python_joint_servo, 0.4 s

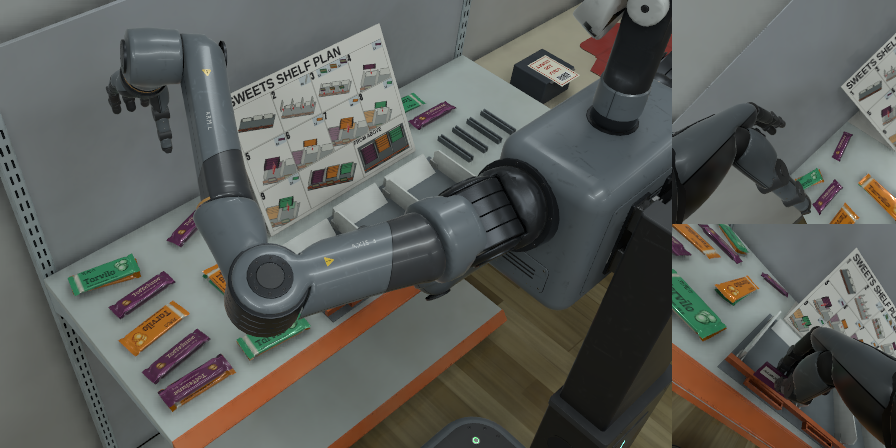R joints 21 -2 -82 96 -21 -102 79, 338 157 71, 5 -12 -99, 100 4 4, 0, tips 16 39 122, 24 54 124, 6 54 124, -14 42 56. L joints 31 86 -10 106 84 -73 17, 588 400 398, 1 0 -100, -98 18 -1, 96, tips 17 13 122, 29 -106 123, 6 -107 125, -18 -107 121. Torso joints 798. Base. Camera -307 838 1194, 50 -47 -73, -66 -75 3
right.servo_j([0.358, -0.042, -1.425, 1.676, -0.370, -1.782, 1.371])
right.gripper.move(0.000)
right.move_thumb(0.016, 0.039, 0.122)
right.move_index(0.024, 0.054, 0.124)
right.move_middle(0.006, 0.054, 0.124)
right.move_ring(-0.014, 0.042, 0.056)
left.servo_j([0.543, 1.506, -0.183, 1.854, 1.459, -1.270, 0.300])
left.gripper.move(0.096)
left.move_thumb(0.017, 0.013, 0.122)
left.move_index(0.029, -0.106, 0.123)
left.move_middle(0.006, -0.107, 0.125)
left.move_ring(-0.018, -0.107, 0.121)
torso.move(0.798)
base.move(0.000, 0.000, 0.000)

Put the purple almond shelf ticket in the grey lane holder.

right.servo_j([0.367, -0.031, -1.431, 1.672, -0.350, -1.769, 1.388])
right.move_thumb(0.020, 0.062, 0.113)
right.move_index(0.023, 0.043, 0.120)
right.move_middle(0.006, 0.043, 0.119)
right.move_ring(-0.013, 0.042, 0.056)
left.servo_j([0.546, 1.505, -0.185, 1.853, 1.458, -1.271, 0.300])
